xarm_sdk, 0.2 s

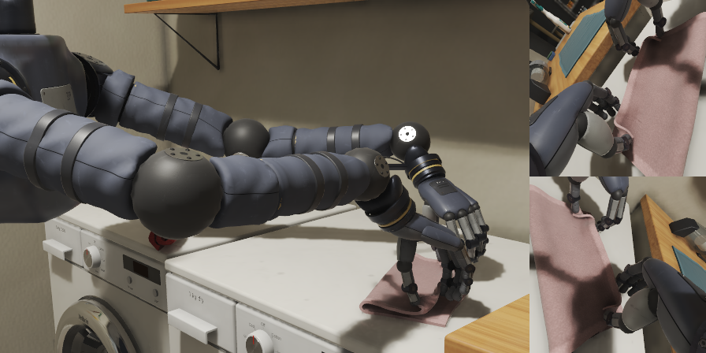R 678 -60 33, 7 -3 -100, 91 42 6, 38, tips 15 20 125, 21 74 125, 4 74 126, -12 74 122, -27 76 109. L 736 100 34, 14 -5 -99, -41 90 -10, 39, tips 15 -20 124, 21 -74 125, 4 -74 125, -12 -75 122, -28 -77 109. Camera 519 -1024 405, -8 98 -20, 100 8 -3
right.set_servo_cartesian([677.8, -60.2, 32.5, 176.8, 3.4, 114.5])
right.set_gripper_position(339)
right.move_thumb(14.5, 20.4, 124.6)
right.move_index(21.0, 73.8, 125.2)
right.move_middle(3.9, 73.5, 125.6)
right.move_ring(-12.4, 74.3, 121.8)
right.move_little(-27.5, 75.9, 109.3)
left.set_servo_cartesian([736.2, 99.7, 33.6, -173.9, 6.0, -154.8])
left.set_gripper_position(349)
left.move_thumb(14.6, -19.7, 124.0)
left.move_index(21.2, -74.2, 125.2)
left.move_middle(4.1, -74.1, 125.0)
left.move_ring(-12.4, -75.0, 121.7)
left.move_little(-28.0, -76.7, 109.3)

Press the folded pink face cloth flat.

right.set_servo_cartesian([688.1, -62.2, 35.3, 176.1, 4.2, 114.5])
right.set_gripper_position(414)
right.move_thumb(14.6, 16.0, 124.6)
right.move_index(21.0, 78.0, 125.2)
right.move_middle(3.9, 78.0, 125.6)
right.move_ring(-12.4, 78.7, 121.7)
right.move_little(-27.5, 80.5, 109.3)
left.set_servo_cartesian([744.9, 94.1, 36.6, -171.5, 8.3, -154.5])
left.set_gripper_position(411)
left.move_thumb(14.6, -16.1, 124.0)
left.move_index(21.2, -77.7, 125.2)
left.move_middle(4.1, -77.6, 125.0)
left.move_ring(-12.4, -78.6, 121.7)
left.move_little(-28.0, -80.1, 109.3)
